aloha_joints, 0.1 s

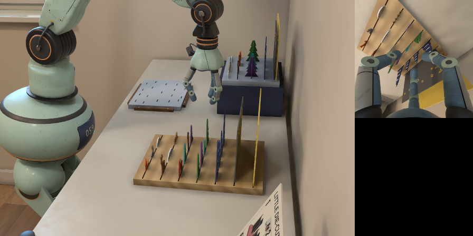R joints 12 22 97 2 54 -24, 485 -101 189, 0 0 -100, 98 20 0, 45, tips 0 -38 147, 23 14 147, -23 14 147. Torso joints 282. Base. Camera 629 -1349 712, -17 89 -43, 98 17 -3
[0.205, 0.391, 1.687, 0.034, 0.941, -0.421, 0.32, 0.000, -0.038, 0.147, 0.023, 0.014, 0.147, -0.023, 0.014, 0.147, 0.282, 0.000, 0.000, 0.000]

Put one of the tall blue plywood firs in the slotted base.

[0.168, 0.466, 1.582, 0.026, 0.962, -0.234, 0.22, 0.000, -0.025, 0.147, 0.019, 0.011, 0.147, -0.019, 0.011, 0.147, 0.282, 0.000, 0.000, 0.000]
